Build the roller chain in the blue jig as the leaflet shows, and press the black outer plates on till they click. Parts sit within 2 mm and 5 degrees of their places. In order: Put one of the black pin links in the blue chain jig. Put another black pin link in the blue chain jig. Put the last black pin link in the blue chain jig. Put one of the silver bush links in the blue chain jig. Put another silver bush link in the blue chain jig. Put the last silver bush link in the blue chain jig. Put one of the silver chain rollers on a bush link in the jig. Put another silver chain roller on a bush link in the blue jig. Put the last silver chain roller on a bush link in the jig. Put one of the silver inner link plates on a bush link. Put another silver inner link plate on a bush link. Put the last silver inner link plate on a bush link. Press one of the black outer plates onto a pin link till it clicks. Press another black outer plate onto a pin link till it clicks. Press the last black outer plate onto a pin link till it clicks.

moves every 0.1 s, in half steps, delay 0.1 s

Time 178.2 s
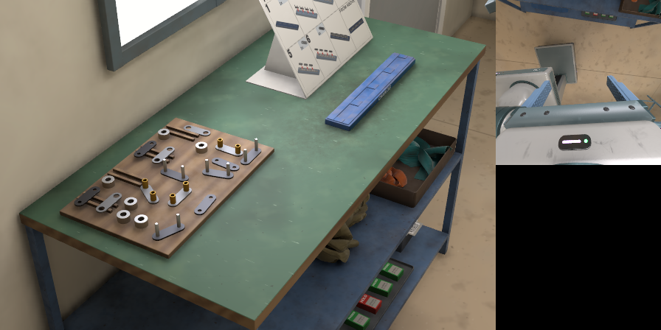C536 R641705606500600500535500594110e673620529

hold
B504500498
B514500493
B527500486
B540499479
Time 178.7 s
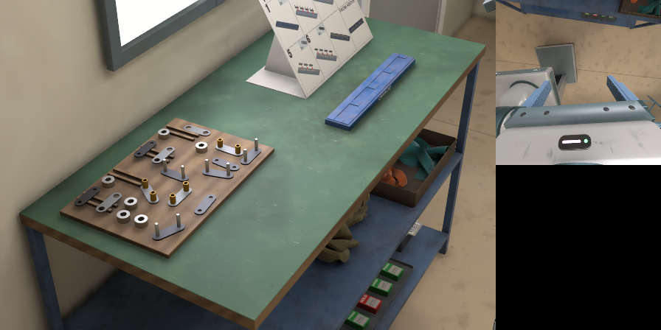C536 R639705608500600501536500593110e671620529

B551499474
B558498471
B562498470
B563498469
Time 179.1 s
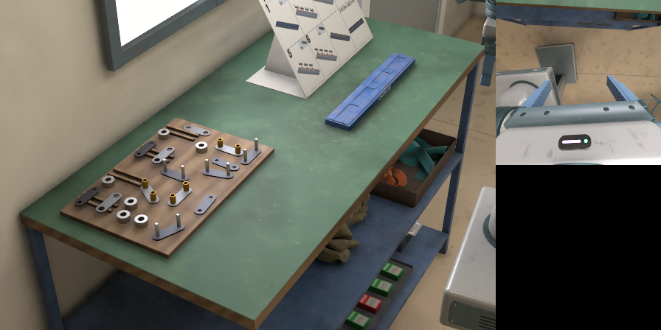C536 R623705620500600500544500590110e647620540

B561498472
B555499473
B546499478
B534499483
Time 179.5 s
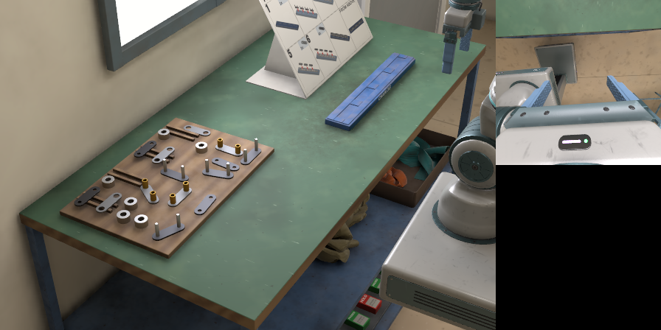C536 R610705631500600500551500586110e630620548

B521500489
B509500497
hold
hold
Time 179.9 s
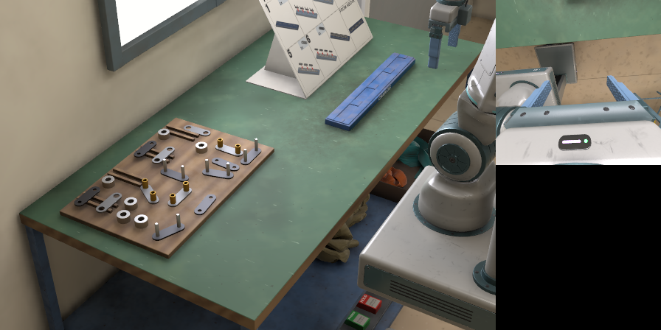C536 R606705636500600500553500585110e622620553

hold
hold
R493502496500502500461
R483506491
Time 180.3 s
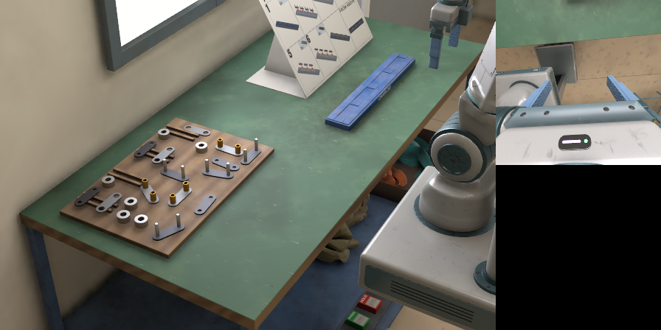C536 R606705635500600500553500585110e622620553

R462514481500504500500
R440522469500506500500
R422530458500506500500
R409534454500506500500
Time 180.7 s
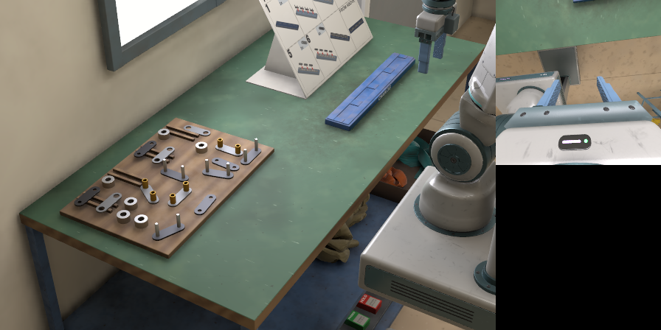C536 R596709630501600500556499583071e622620552

R405536452500508500500
R406534451499508501500
R406534451499508501500
R406534451500506500500
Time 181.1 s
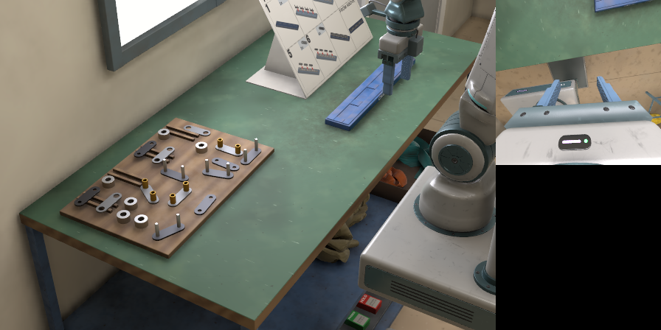C536 R574718619501600500561499579071e618619554

R404534451500506500500
R404532451499506501500
R405532452500508503500
R405532452500508503500
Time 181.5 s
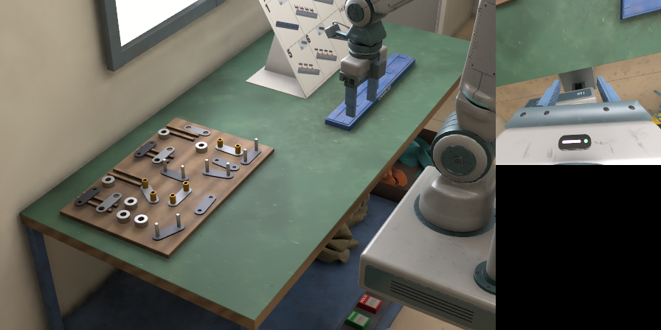C536 R554725608501600500565499576071e608618559

R405532452499506501500
R405530452500506500500
R404530451501508501500
R404530451500508503500
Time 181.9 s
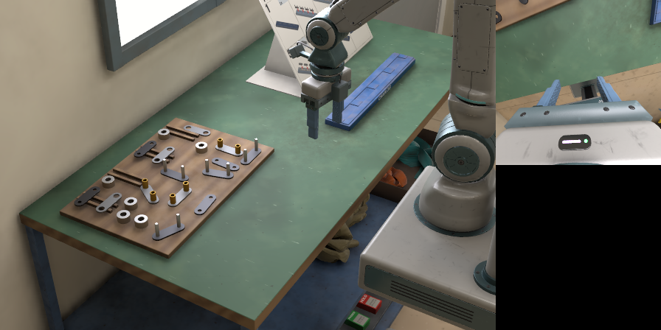C536 R534732597501600500569499572071e593618563

R404528454499506501500
R404528454499506501500
R402528452501506501500
R404528451501506501500
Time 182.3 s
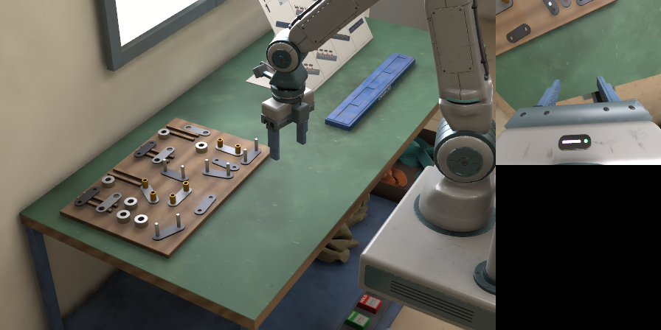C536 R513738587501600500573499569071e576622565

R405526452499506501500
R405526452499508501500
R404524454501508501500
R404524451501506501500
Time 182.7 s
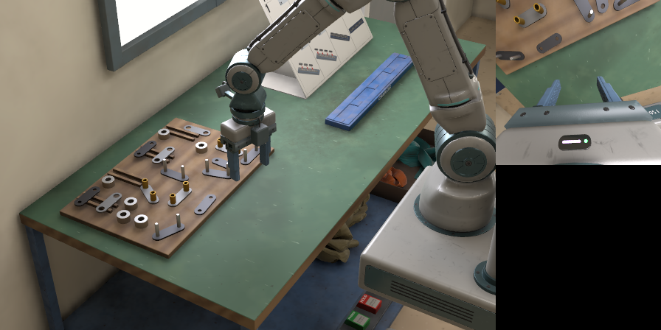C536 R493743576501600500576499565071e559628564

R405522452500506503500e427540476
R406522454500506503500e428544474
R406520451500506500500
R408518452500508500500
